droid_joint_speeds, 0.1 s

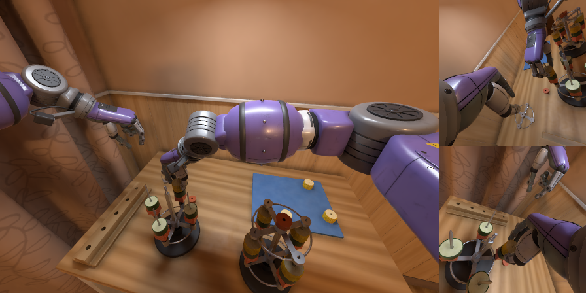R joints 104 16 -96 100 68 -54 40, 443 124 178, 0 0 -100, 62 79 0, 31, tips 16 24 124, 23 69 126, 7 70 125, -10 43 56. L joints -55 120 64 81 139 -56 -64, 524 261 261, 13 -10 -99, -36 92 -14, 10, tips 15 -29 124, 15 -65 125, 7 -43 74, -10 -40 66. Torso joints 519. Base. Camera 116 0 533, 82 0 -57, 0 -100 0

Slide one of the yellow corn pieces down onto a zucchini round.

[0.00, 0.00, 0.00, 0.00, 0.00, 0.00, 0.00, 0.84, -0.001, -0.022, 0.011, -0.002, 0.014, 0.002, 0.000, 0.018, 0.015, 0.000, 0.000, 0.000, 0.00, 0.00, 0.00, 0.00, 0.00, 0.00, 0.00, 0.90, 0.000, 0.000, 0.000, 0.000, 0.000, 0.000, 0.000, 0.000, 0.000, 0.000, 0.000, 0.000, 0.000, 0.000, 0.000, 0.00]
